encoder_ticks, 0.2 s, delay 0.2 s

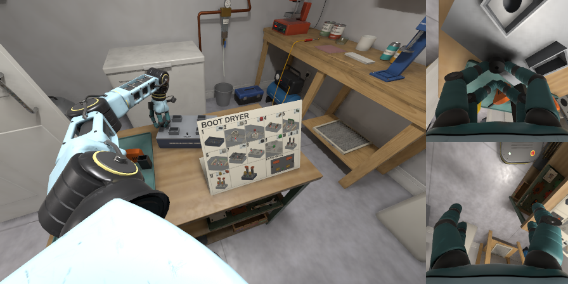R joints -11 131 25 119 -49 79 129, 381 -260 314, 0 0 -100, 0 100 0, 112, tips 19 -66 131, 19 66 131, -19 66 131, -19 -66 131. L joints 35 75 -34 61 -107 100 -110, 358 626 98, -26 0 -97, -1 -100 0, 21, tips 18 18 130, 19 -19 130, -19 -5 129, -19 5 129. Torso joints 705. Base. Head 42 48. Camera 111 54 603, 49 45 -74, 67 -74 0
1925,3544,2336,3407,1486,2944,3514,112,19,-66,131,19,66,131,-19,66,131,-19,-66,131,2450,2906,1659,2747,836,3188,792,21,18,18,130,19,-19,130,-19,-5,129,-19,5,129,705,0,0,2048,2527,2595

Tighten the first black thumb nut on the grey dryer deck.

1925,3544,2337,3407,1486,2944,3514,112,19,-66,131,19,66,131,-19,66,131,-19,-66,131,2430,2938,1639,2805,826,3146,589,6,18,-1,123,20,11,114,-19,18,114,-19,-18,114,705,0,0,2048,2526,2595
